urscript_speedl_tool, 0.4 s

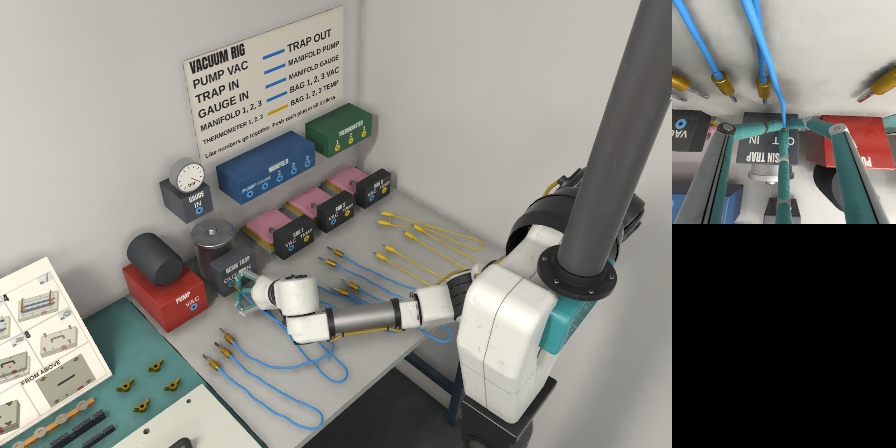R -237 1061 1006, -54 59 59, -84 -37 -40, 6, tips 0 -9 198, 9 4 199, -9 5 199. Base. Camera 1101, 0 64 77, 100 0 0

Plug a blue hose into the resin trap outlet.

speedl(in_tool([0.000, 0.000, 0.000, 0.00, 0.00, 0.00]), a=5)
rq_move(215)
set_thumb([0.000, -0.042, 0.007])
set_index([0.040, 0.023, 0.008])
set_middle([-0.043, 0.025, 0.008])
set_base([0.000, 0.000, 0.000])
